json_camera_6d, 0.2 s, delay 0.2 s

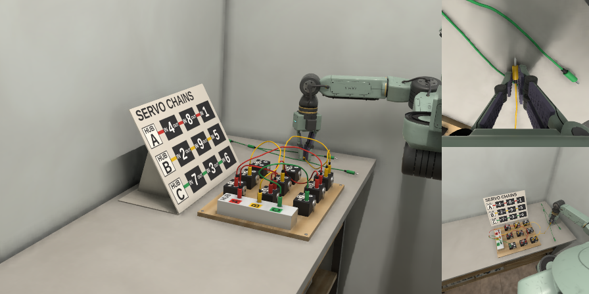R 288 26 1875, -4 95 30, 98 -3 21, 10. Base. Camera 604, 3 -95 -30
{"arm": {"position": [0.288, 0.026, 1.875], "rotation": [-0.209, -0.302, 0.930, 0.977, -0.026, 0.212], "gripper": 0.010}, "base": [0.000, 0.000, 0.000]}

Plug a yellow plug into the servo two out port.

{"arm": {"position": [0.287, 0.025, 1.879], "rotation": [-0.209, -0.304, 0.929, 0.977, -0.036, 0.208], "gripper": 0.015}, "base": [0.000, 0.000, 0.000]}
